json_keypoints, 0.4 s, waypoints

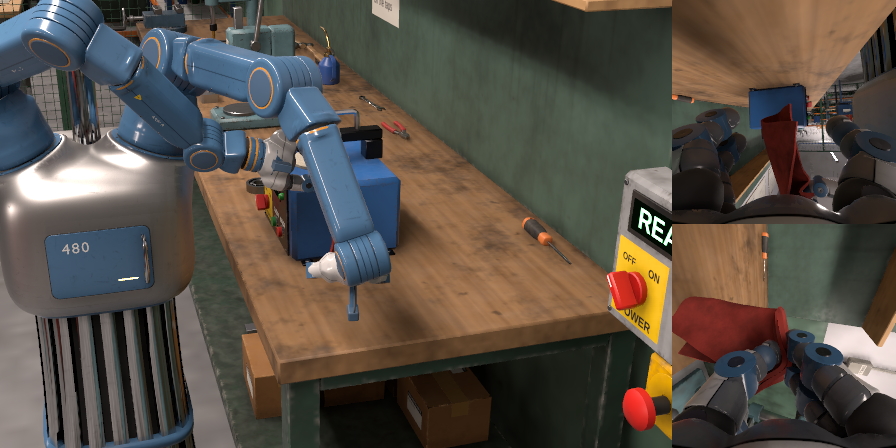R 234 400 1135, 0 96 -28, 0 28 96, 0, tips 0 -13 118, 14 8 120, -16 8 120. L 364 410 991, -85 14 -51, -17 -99 0, 80, tips 0 52 116, 15 -51 117, -15 -51 118. Camera 1710 8 1682, -88 25 -40, 27 96 0
{"right": {"points": [233.5, 284.7, 1168.8, 234.0, 397.0, 1125.2, 234.0, 402.6, 1144.4], "thumb": [0.0, -12.7, 117.5], "index": [14.2, 8.5, 119.8], "middle": [-16.4, 7.9, 119.6]}, "left": {"points": [465.8, 392.6, 1051.9, 355.5, 360.6, 991.0, 372.5, 459.2, 990.7], "thumb": [0.0, 52.0, 115.9], "index": [15.1, -50.6, 117.4], "middle": [-15.1, -50.5, 117.6]}}

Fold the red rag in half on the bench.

{"right": {"points": [233.1, 284.1, 1170.9, 233.4, 397.3, 1129.7, 233.4, 402.5, 1149.0], "thumb": [0.0, 1.6, 107.5], "index": [15.2, -3.0, 114.2], "middle": [-15.1, -2.6, 113.9]}, "left": {"points": [466.1, 391.9, 1052.0, 355.3, 359.9, 991.9, 372.1, 458.6, 991.7], "thumb": [0.0, 51.6, 115.9], "index": [15.1, -50.6, 117.1], "middle": [-15.5, -51.3, 117.6]}}
